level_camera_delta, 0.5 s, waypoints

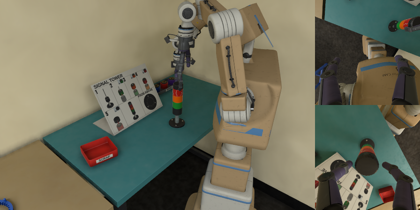R 105 615 1253, 0 100 0, 14 0 -99, 71, tips 0 -44 146, 0 44 147. L 107 424 997, 0 100 0, 34 0 94, 126, tips 0 75 146, 0 -74 147. Base. Camera 871, -1 51 86, 100 1 0

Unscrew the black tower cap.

R500501500500493500466t500511499i500487499 L500500500 B500500500
